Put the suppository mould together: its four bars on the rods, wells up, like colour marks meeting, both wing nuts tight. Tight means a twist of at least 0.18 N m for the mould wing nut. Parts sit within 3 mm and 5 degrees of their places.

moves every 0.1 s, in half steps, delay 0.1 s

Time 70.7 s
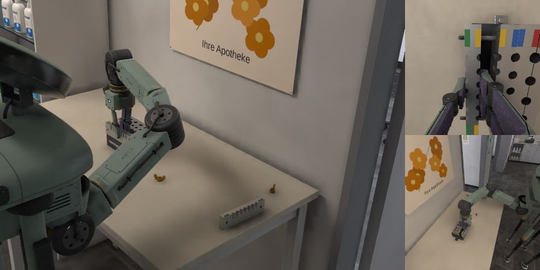C525 R439685640500600500575500567018e480643562

hold
hold
hold
R500498500500500500514
R500498500500500500505
hold
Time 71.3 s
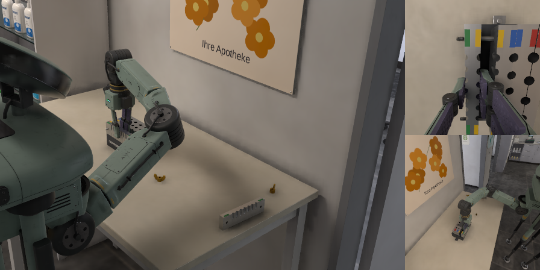C525 R439685641500600500575500566020e480643562

hold
R500498500
R500480500
R498460496
R489448487504500494500
R478454477510500488477
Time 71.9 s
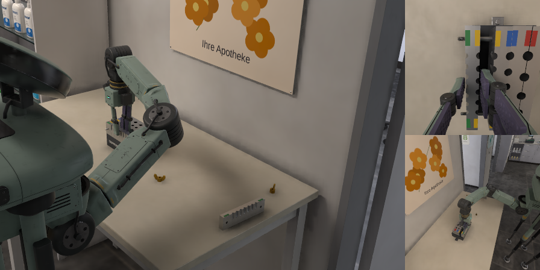C525 R439681640500600500575500566023e479641562

R464480467515498481500e505472478
R458508465518498478500e513496485
R471542477515500481500e517516494
R492562493510500488500
R513556509506500495500
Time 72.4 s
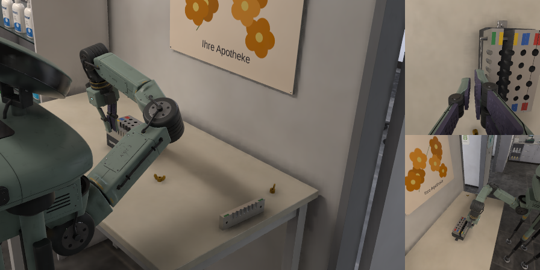C525 R432677634513598512574482565006e480637558

R523534520
R525514523
R523504520
R520500519
R520500517
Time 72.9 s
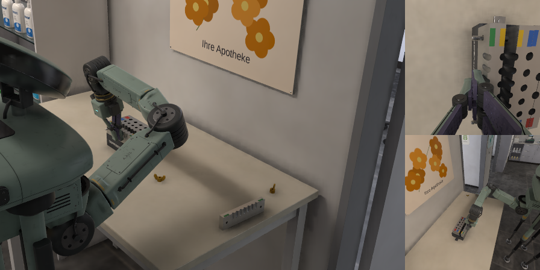C525 R436687637517597515573477564000e482641558

R512500510
R504500505
hold
hold
R488486490
R477468480498500501536
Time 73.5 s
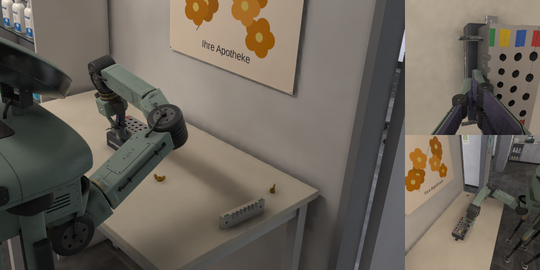C525 R439687640517597515573477564000e482641559

R470436470493500508500
R477418467487504515540
R513428454486516518536
R553460440491528513500
R584490430495538509500
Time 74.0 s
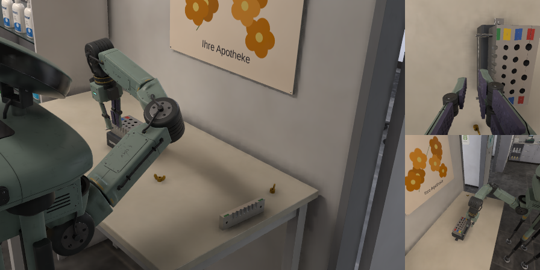C525 R435672632509599509577488562022e481636556

R594508423498544505500
R598518423498544505500
R603518423498546505500
R603516425500546504500e554516402
R605514424499546503500
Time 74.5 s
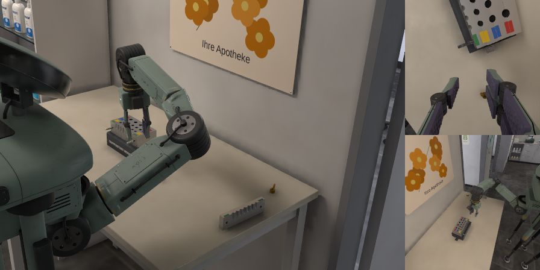C525 R458673613505600505595494530041e497636534

R605516424499544503500
R604516422497544504500
R603518420497544504500
R603516423499544503500
R603516423499546503500
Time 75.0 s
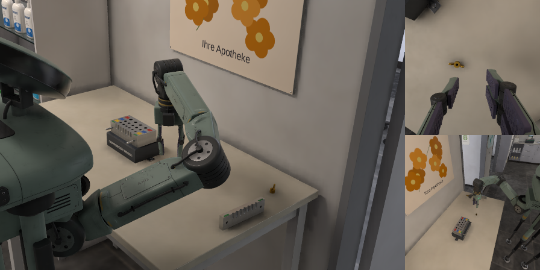C525 R485677593503600503599497490041e507640507

R599516425499546503500
R600516427498544501500
R605514424498544501500
R606512421496544502500
R603514420497546504500
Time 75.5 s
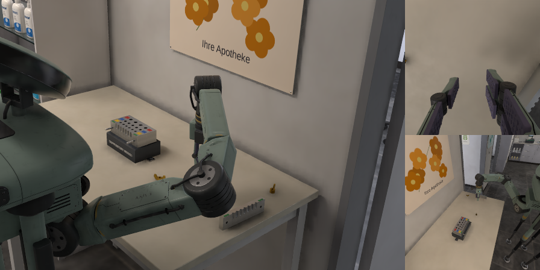C525 R511681574502600502588499452041e507644485

R592514428498540501500e494514452
R582512435500536500500e495514458
R564508449500528500500e495508471
R543506465500520500500e497504484
R522504485
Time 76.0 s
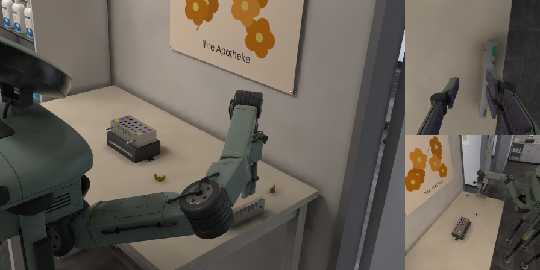C525 R534684556500600501566501425041e506647473

hold
R500500500
hold
R498502496
R492508484500502500500
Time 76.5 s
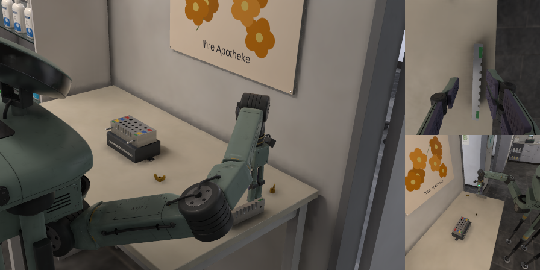C525 R537684553500600501563500423041e506647472

R487518473
R489540477500502500500
R494558487498502501488
R498558496
R500542500500500500500
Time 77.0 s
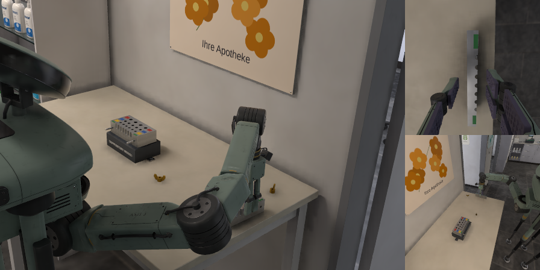C525 R535692549500600500562500422041e505651466

R500522500
hold
hold
R500500500500500500494
hold
hold
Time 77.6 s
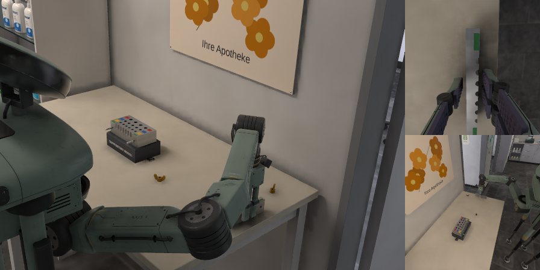C525 R535698549500600500562500422029e505653465

hold
R500500500500500500477
hold
hold
hold
